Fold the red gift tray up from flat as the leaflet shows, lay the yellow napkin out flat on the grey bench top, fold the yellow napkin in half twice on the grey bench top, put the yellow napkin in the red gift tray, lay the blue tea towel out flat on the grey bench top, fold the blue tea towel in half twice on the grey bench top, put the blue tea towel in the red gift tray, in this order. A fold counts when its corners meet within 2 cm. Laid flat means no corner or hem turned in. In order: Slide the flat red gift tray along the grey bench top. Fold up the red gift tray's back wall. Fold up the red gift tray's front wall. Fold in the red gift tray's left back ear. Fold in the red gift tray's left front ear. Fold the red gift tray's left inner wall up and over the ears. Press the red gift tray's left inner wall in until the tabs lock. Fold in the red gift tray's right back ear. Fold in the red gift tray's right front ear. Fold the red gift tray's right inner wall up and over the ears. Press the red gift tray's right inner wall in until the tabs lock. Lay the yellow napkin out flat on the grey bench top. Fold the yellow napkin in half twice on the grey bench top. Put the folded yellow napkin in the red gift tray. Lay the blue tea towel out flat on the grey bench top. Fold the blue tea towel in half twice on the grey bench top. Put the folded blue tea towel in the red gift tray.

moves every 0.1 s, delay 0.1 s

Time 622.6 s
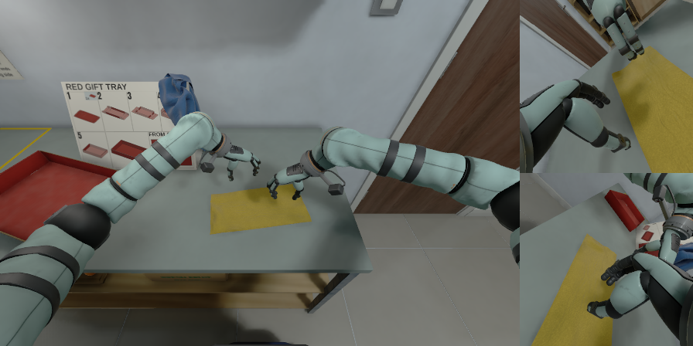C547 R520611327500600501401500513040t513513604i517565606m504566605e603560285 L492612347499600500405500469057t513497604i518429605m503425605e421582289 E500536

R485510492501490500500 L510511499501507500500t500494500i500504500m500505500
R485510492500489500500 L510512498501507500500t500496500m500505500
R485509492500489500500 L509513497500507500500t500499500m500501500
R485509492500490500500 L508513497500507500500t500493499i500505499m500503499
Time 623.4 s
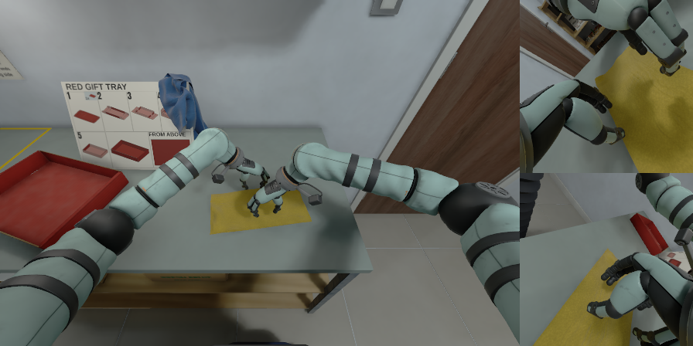C547 R507623322499600501401499484041t513513604i517566606m504566605e592570290 L499625347500600501401500486035t513484604i518438605m503436605e430587289 E500536

R493517498 L502513498m500499500
R495512499 L502509498
R497506499
L499500499
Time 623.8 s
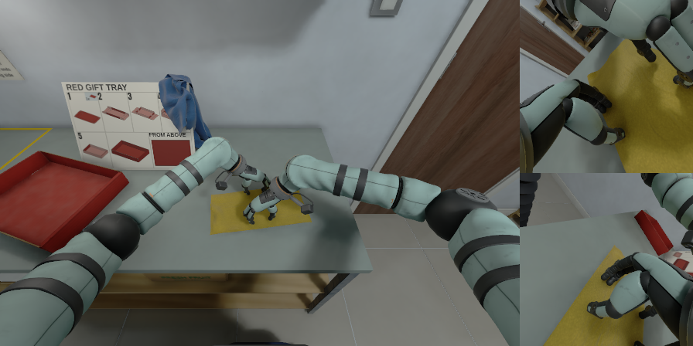C547 R504631321499600501401499484041t513513604i517566606m504566605e588575290 L500631346500600501401500486038t513486604i518435605m503435605e433590288 E500536

hold
hold
L500498499
R500499499500499499500 L500499499
R500501499 L500501499
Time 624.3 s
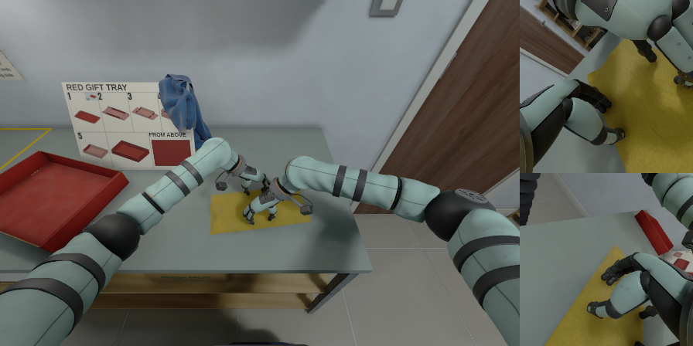C547 R504631321499600501401499484041t513513604i517566606m504566605e588575290 L500631347500600501401500486038t513486604i518435605m503435605e433590288 E500536

R500504499500500500500 L500504499
R500504499 L500504498
hold
hold
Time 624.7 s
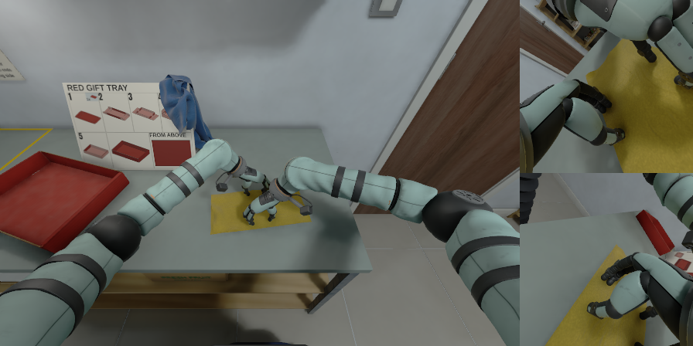C547 R504632322499600501401499484041t512512604i517565605m504566605e587575291 L500632347500600501401500486038t512486604i518435605m503435605e433590289 E500536

hold
Ri501501500m499500500
L500502499
Lt501500501
Li500499501
hold
Rt501501501 Lt502500500m501499500
hold
Li501499500
Ri500501500m501500500 Lm499500500
Lm499500500
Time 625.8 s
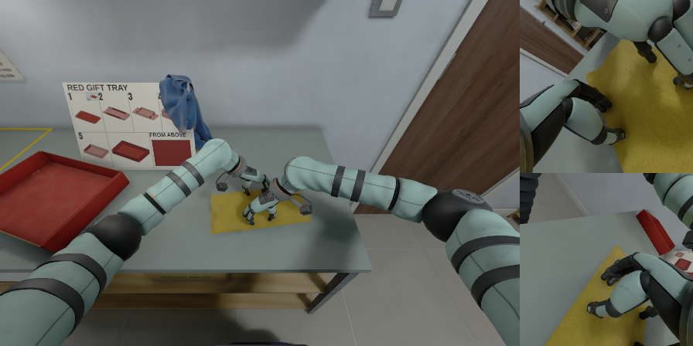C547 R504632322500600501401500484041t513513605i518566605m503566605e587575291 L500632347500600501401500486039t512486604i518436606m504435605e433590289 E500536

Rt500504500i500498500m500497500 Lt501497500i500503500m500503500
R500502499t500506499i500495500m500495500 L499502499t500495500i500505500m500505500
Li500506500
Ri500495500m500495500 Lt500495500i500506500m500505500
Rt500504500i500495500m500495500 Lt500495500i500506500m500505500
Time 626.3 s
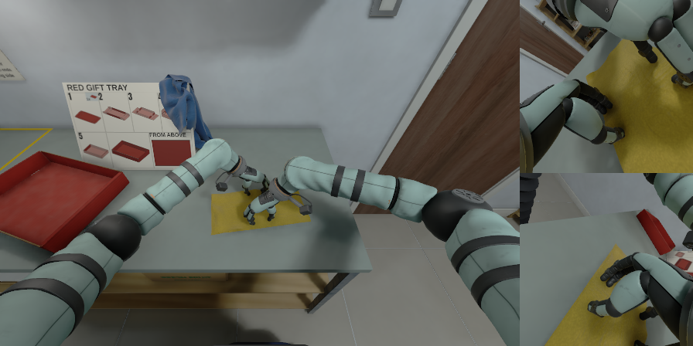C547 R504632322500600501401500484034t513516604i518562605m503562605e587575291 L500631347500600501401500486032t512484605i518439606m503439605e433590289 E500536

Rt500504500i500495500m500495500 Li500506500m500505500
Ri500495500m500495500 L500502499t500495500i500507500m500505500
Rt500505500i500495500m500495500 Lt500495500i500507500m500505500
Ri500494500m500495500 Lt500494500i500507499m500505500
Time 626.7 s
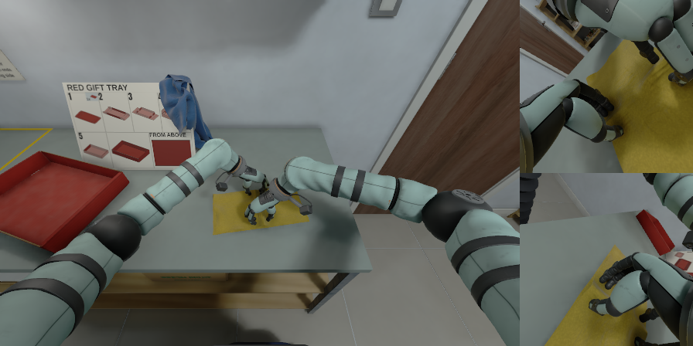C547 R504632322499600501401500484027t512518604i518558606m503556605e587575291 L501631347500600501401500486023t512480605i518444606m503445605e433590289 E500536

Rt500505500i500494500m500495500 Lt500494500i500508499m500505500
Rt500505500i500493500m500495500 Lt500494500i500507499m500505500
Rt500506500i500493499m500495500 Lt500494500i500506500m500505500
Rt500506500i500492499m500495500 L500502499t500493499i500505500m500505500
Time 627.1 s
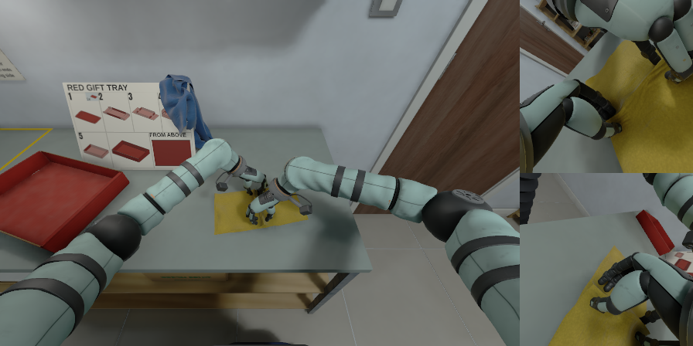C547 R504632322499600501401499484018t512522605i518554606m503551605e587575291 L500631347500600501401500486012t512476605i518452605m503451605e433590289 E500536

Rt500506500i500498499m500495500 Lt500493499i500505500m500505500
Rt500506500m500495500 Lt501493499i500506499m500505500
Rt500507500m500494500 Li500506499m500505500
Rt500507499m500494499 Lt501499500m500506500
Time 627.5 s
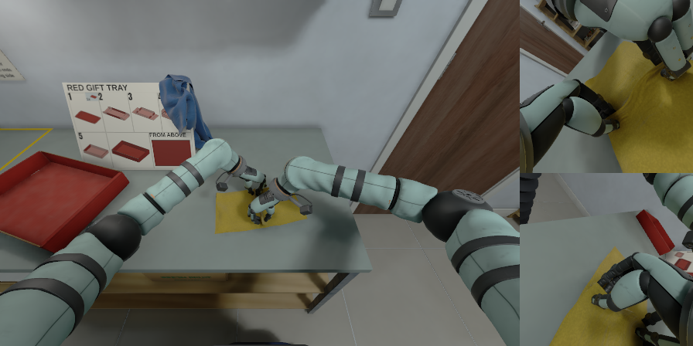C547 R504632322500600501401500484010t512526605i518550605m503546606e587575291 L500632347499600501401500486002t512471605i518457606m503456606e433590289 E500536

Rt500502499m500494499 Lt501497499i499502499m500501499
R500502499t501506499i500498500m500498499 Lt501491498i499505498m500503498
Rt501510498i499496499m500498499 Lt501486496i499507497m500504497
Rt502514496i499493498m500497498 Lt502485496i499507497
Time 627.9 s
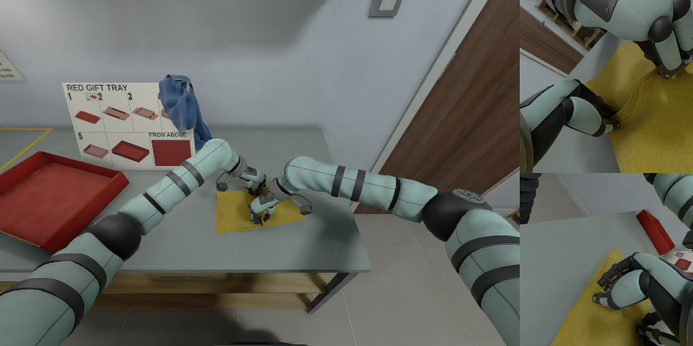C547 R504632322500600501401500483005t512528605i518550605m503541606e587575291 L500631347500600501401500486001t512472605i518459605m503458605e433590289 E500536

hold
Rt501511496
hold
hold
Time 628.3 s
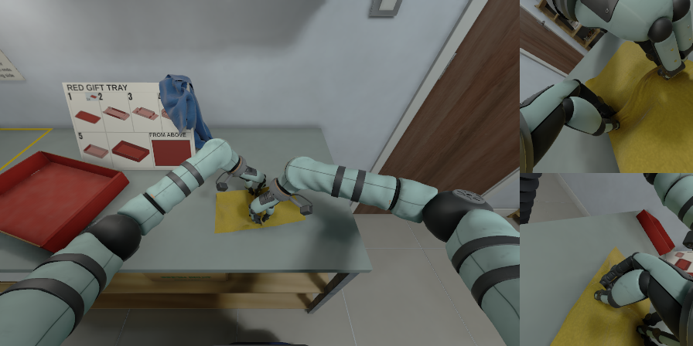C547 R504632322499600501401500483000t512533604i517545604m503542605e587575290 L500631347500600501401500486000t512471605i518460605m503458605e433590288 E500536

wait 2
R500499500t502512496i500497499m501495498 L499500499t502484495i499508497m501505498
R500496500t502515494i500495498m501494497 L500496499t502480493i498511495m501506497
R499491499t502515494 L500492500
R499487498i500495498m501493497 L499488500t502480493m501507497
R500486498 L499486498
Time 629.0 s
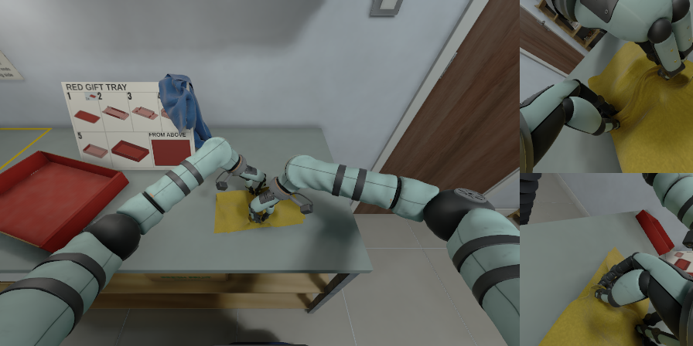C547 R504630321500600501401500484000t513535604i517545604m503542605e588573290 L500629347499600501401500486000t513471605i522461605m502458606e432589288 E500536

R500488498 L499486498
R500490499500500501500 L500489499m502508496
R500492499 L500492499t502479493
hold
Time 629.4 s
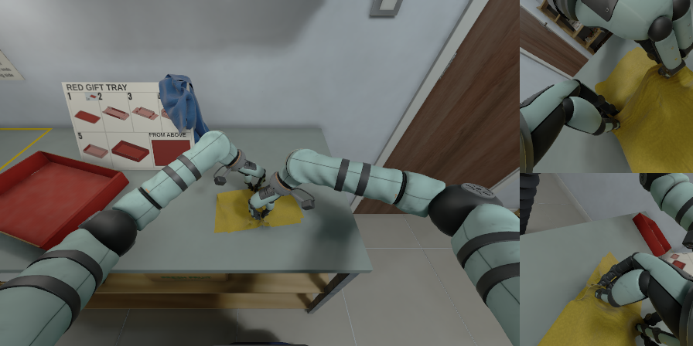C547 R504625322499600501401499484000t513535604i518544604m503542606e589571291 L500625347500600501401500486000t513471605i522461605m504457606e432587289 E500536

R500498499
Lt501479492
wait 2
R500501499
R500504499
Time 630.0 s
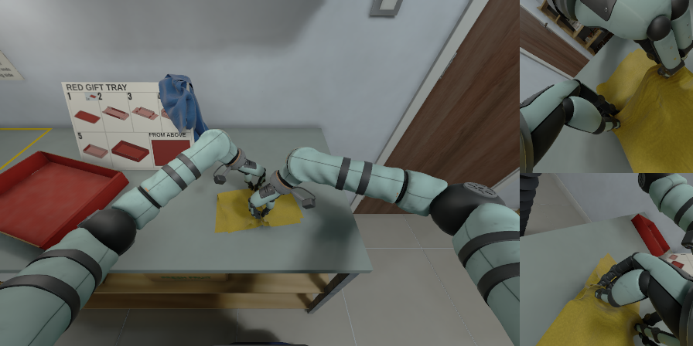C547 R504625322499600501401499484000t513535604i518544604m503542606e589572291 L500624347500600501401500486000t513470605i522460605m505457607e431587289 E500536

R500507499500501499500
R500509498i499495498
R500508498
R500506499
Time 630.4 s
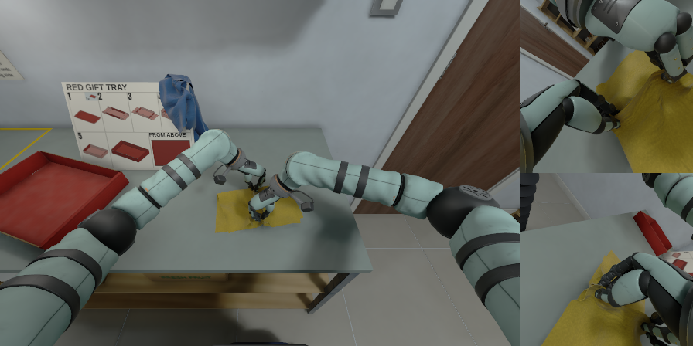C547 R504629321499600501401500484000t513535604i517545604m503542606e588573290 L500624347500600501401500486000t513470605i522460605m505457607e431587289 E500536

hold
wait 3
Rt501511496i500497499m501496498
Rt501499499i500506501m500507500
Rt500485501i501516502m500515500
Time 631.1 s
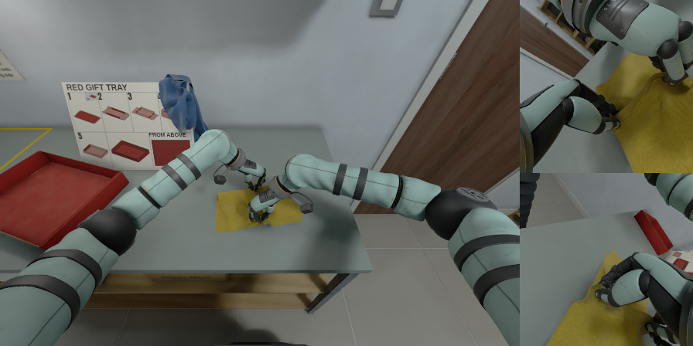C547 R504630322499600501401500484000t513535604i517546604m504543605e588574290 L500624347500600501401500486000t513470605i522460605m505457607e431587289 E500536

Rt499480501i501518501m500518500
Rt499481501m500514500
Rt500490500i500507500m500511500
Rm500506500
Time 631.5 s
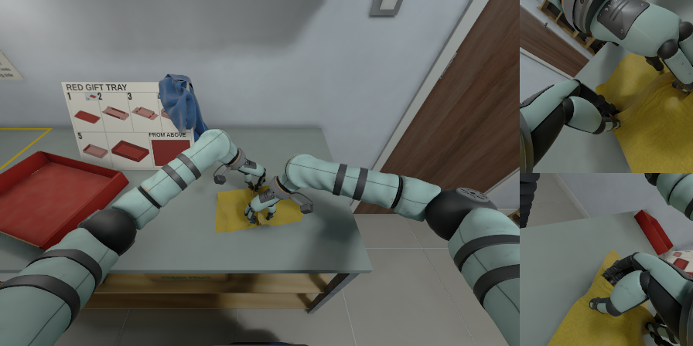C547 R504630321499600501401500484034t512516604i518563605m503561605e588574290 L500624347500600501401500486000t513470605i522460605m505457607e431587289 E500536

hold
hold
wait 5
R500501499
R500504499
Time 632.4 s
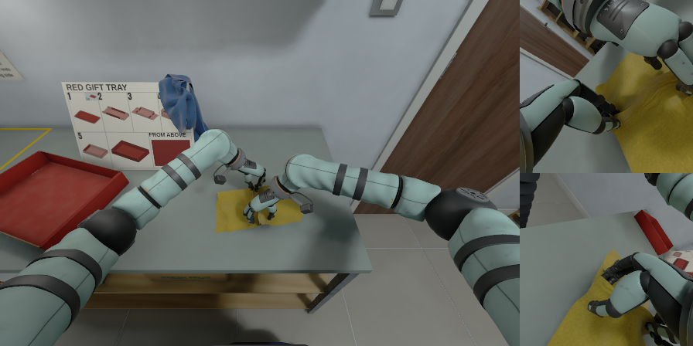C547 R504630321499600501401500484037t513515604i518564605m503564605e588574290 L500624347500600501401500486000t513470605i522460605m505457607e431587289 E500536

R500505499
R500505499
R500504499
hold
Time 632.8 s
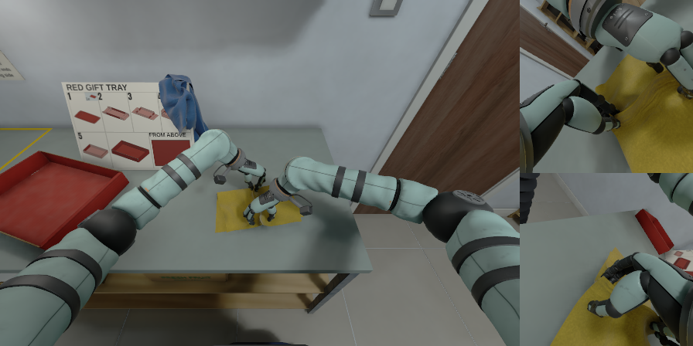C547 R504632322499600501401499485037t513514604i518564605m504564605e587575290 L500624347500600501401500486000t513470605i522460605m505457607e431587289 E500536

R500503499
R500502499
hold
hold
Rt500503500i500497500m500497500
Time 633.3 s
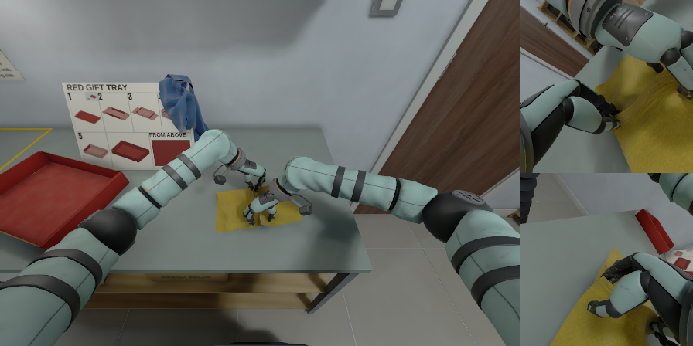C547 R504632322499600501401500485037t513514604i518564605m503564605e587576290 L500624347500600501401500486000t513470605i522460605m505457607e432587290 E500536

Rt500505500i500495500m500495500
hold
R500501499t500505500i500495500m500495500
Rt500505500i500495500m500495500
Ri500495500m500495500
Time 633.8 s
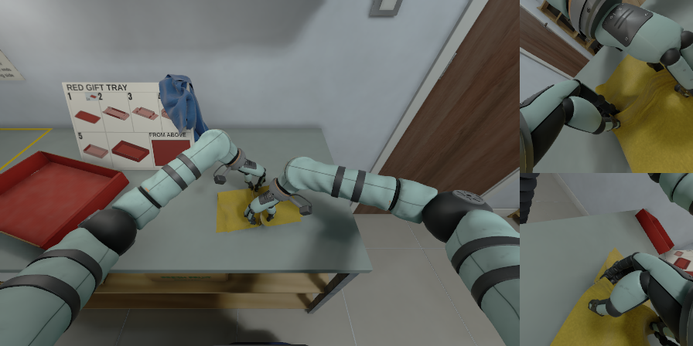C547 R504632322499600501401500485029t513517604i518559605m504559605e587575290 L500624347500600501401500486000t513470605i522460605m505457607e432587290 E500536

Rt500504500i500495500m500495500
Rt500505500i500495500m500495500
Rt500505500i500495500m500495500
Rt500505500i500494500m500495500
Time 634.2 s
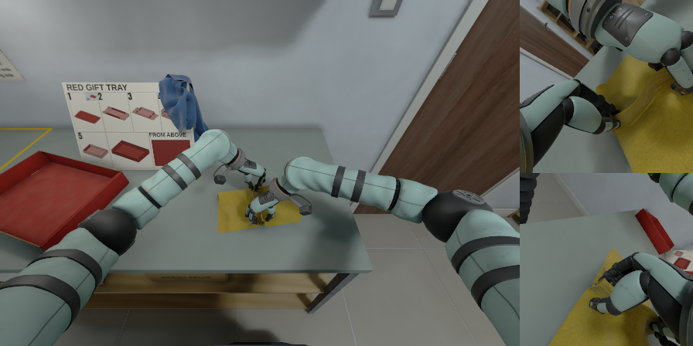C547 R504632322499600501401500485020t513521605i518553605m504553605e587575290 L500624347500600501401500486000t513470605i522460605m505457607e432587290 E500536

Rt500506500i500494500m500495500
Rt500506500i500494500m500495500
Rt500506500i500493500m500495500
Rt500507499i500493499m500495500
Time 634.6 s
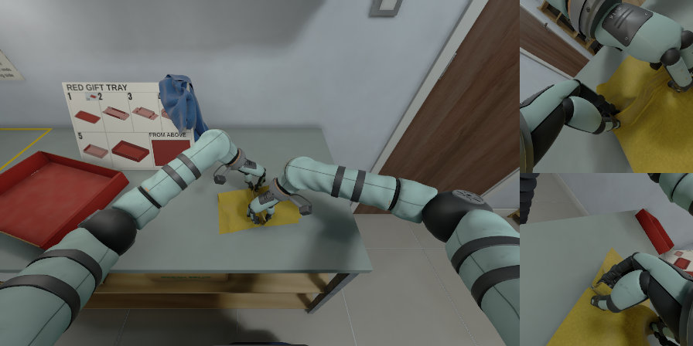C547 R504632322499600501401500485012t513524605i518549606m504548605e587575290 L500624347500600501401500486000t513470605i522460605m505457607e432587290 E500536

Rt500507499i500492498m500495500
Ri500492498m500494500
Rt500502499m500494499
Rt500505499i499499500m500498499
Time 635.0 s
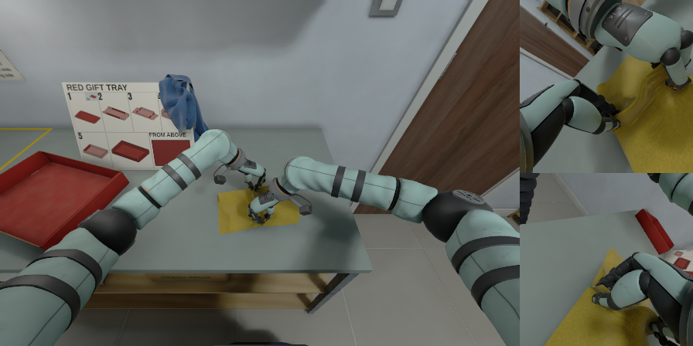C547 R504632322499600501401499485002t512528605i518542605m503543606e587575290 L500624347500600501401500486000t513470605i522460605m505457607e432587290 E500536

Rt501510497i499496498m500497498
Rt501515496i499494498m500496498
Rt501515496i499493497
hold
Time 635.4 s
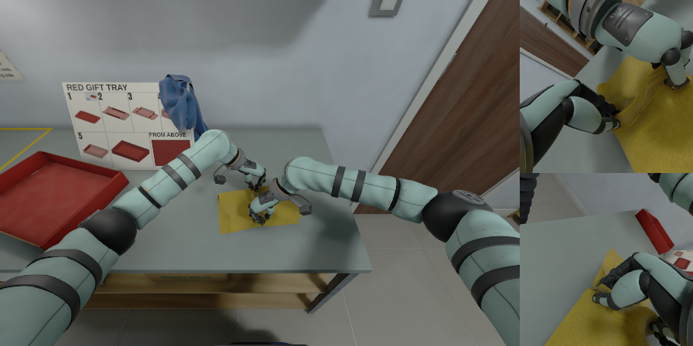C547 R504632322499600501401500485000t512529605i518541605m503542606e587575290 L500624347500600501401500486000t513470605i522460605m505457607e432587290 E500536

Rm501496498
Rt501513496
Rt501502499i501504501m500507501
R501501499500499501500t500481501i501526503m500522502
Rt500467500i500536502m500538501
R500502498500500501500t500464499i499540498m501535500
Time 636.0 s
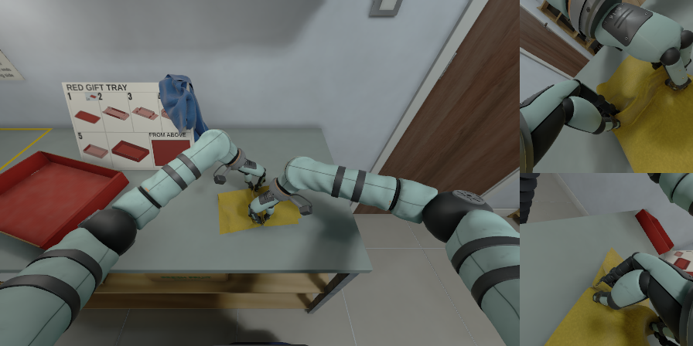C547 R504632322498600501401499484017t512523606i518552607m503553607e588576290 L500624347500600501401500486000t513470605i522460605m505457607e432587289 E500536

R500503498t501470496i499534494m501528497
Rt501479495i499522493m501523495
Rt502485495i500507497m501516495
Rt501497499i501501500m500503499
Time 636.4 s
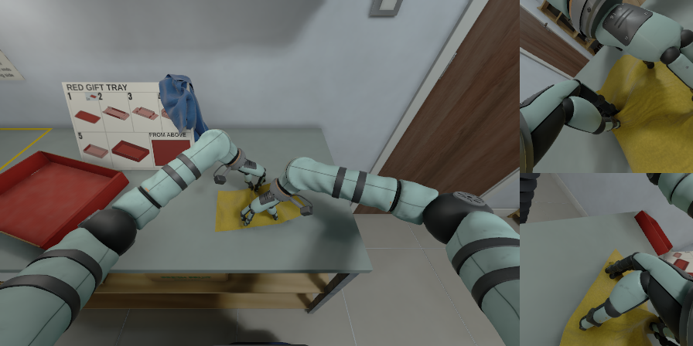C547 R504632322498600501401498484081t512488603i517589604m504589604e588576289 L500624347500600501401500486000t513470605i522460605m505457607e432587289 E500536

Rt500511503i501495502m499492502
R500500499t500518505i500494502m499488503
R500501499t500518504i500493502
Rm500494501
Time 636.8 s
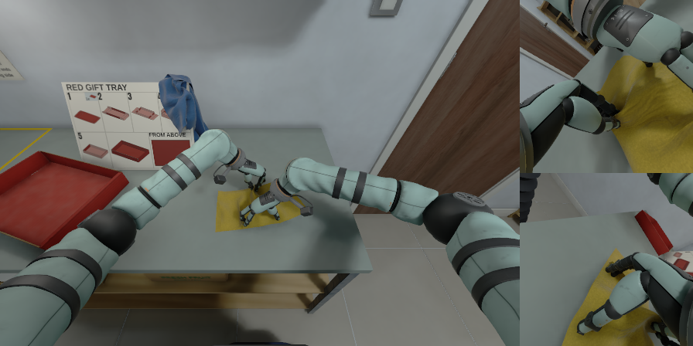C547 R504632322498600501401498484079t512492604i517584606m503584605e588576290 L500624347500600501401500486000t513470605i522460605m505457607e431587289 E500536

R500503499
Rt501508501i500499500
Rt501505501i500501500m500499500
Rt501503500i500502499
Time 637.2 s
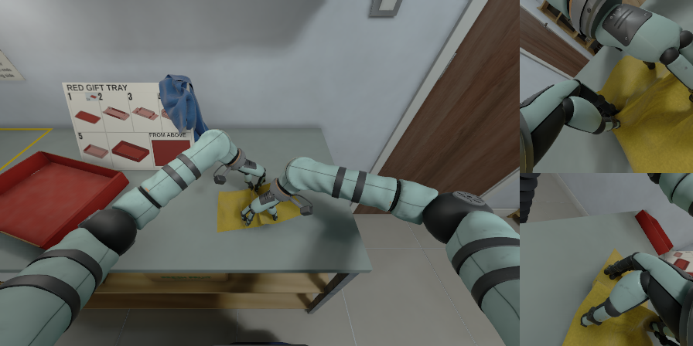C547 R504632322499600502401499484071t512497605i517581607m503581605e588576290 L500624347500600501401500486000t513470605i522460605m505457607e432587290 E500536

Rt501502500i500503499m500501500
Rm500500499
R500503499500500500500t501508501i500499500m500498500
R500502499t501511501i500498500m500497500
Ri500498500
R500501499i500499500m500497500
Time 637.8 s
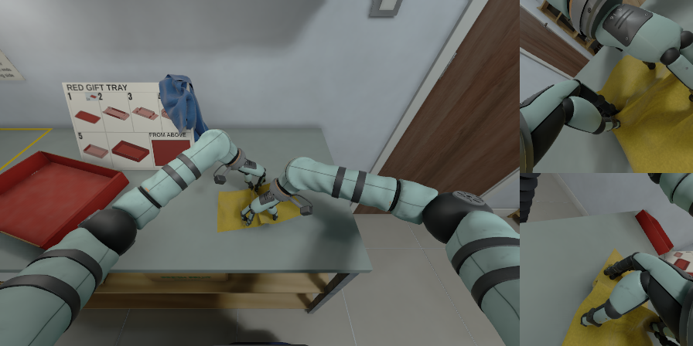C547 R504632322499600502401499484066t512500605i517578607m504579605e588576290 L500624347500600501401500486000t513470605i522460605m505457607e432587290 E500536

Rt500508500i500499499
Ri500499499m500498500
Rt500507500i500499499m500498500
Rt501506500i500499499m500497500
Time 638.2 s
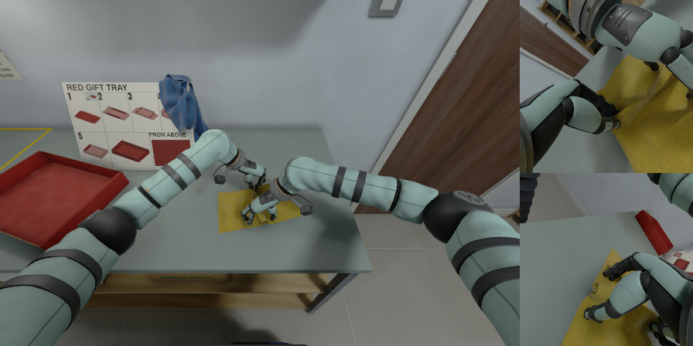C547 R504632322499600502401499484058t512506605i517575608m504577605e588576290 L500624347500600501401500486000t513470605i522460605m505457607e432587290 E500536

Rt501506500i500499498m500497500
Ri500499498m500497500
Rt501505500i500498498
R500501498t501507500i500496499m500496500
